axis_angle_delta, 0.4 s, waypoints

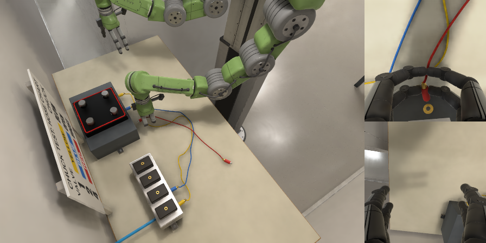R 378 -417 186, 0 0 -100, 0 100 0, 126, tips 18 -74 147, 18 74 147, -18 74 147, -18 -74 147. L 476 -50 38, 0 0 -100, 30 95 0, 0, tips 18 8 130, 18 -5 130, -18 -13 130, -18 12 129. Base. Camera 700 440 895, -34 -38 -86, -76 65 1

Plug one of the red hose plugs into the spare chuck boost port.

right position: 0.0 0.1 0.0; rotation: -0.58 -0.81 -0.03 0.1
left position: 0.3 0.0 -0.2; rotation: -0.71 -0.67 0.20 0.2; gripper: 0.0; thumb: 0.0 -0.6 -0.4; index: 0.0 1.0 -0.6; middle: 0.0 0.8 -0.4; ring: 0.0 -0.7 -0.4
base: 0.0 -0.1 0.0
